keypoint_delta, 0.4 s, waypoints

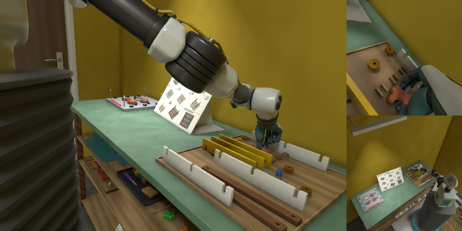R 328 320 749, 0 100 1, 57 -1 82, 26, tips 15 26 124, 24 68 125, 6 67 125, -10 40 66, -22 39 60. Base. Camera 1126, 1 27 96, 100 -5 0

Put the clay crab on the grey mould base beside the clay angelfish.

R500500500510500514490500486t501511497i500495499m500495498r500500498l501500498 B500500500
